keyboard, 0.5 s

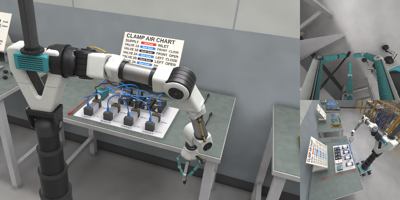R 232 1060 1137, -2 99 10, -98 0 -21, 28, tips 0 -22 198, 17 10 198, -17 10 198. Base. Camera 1803, 2 48 87, 100 -5 0

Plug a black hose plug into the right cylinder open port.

> d4 f22 w11 x22 thumb 0 8 -1 index -9 -5 -2 middle 9 -5 -2
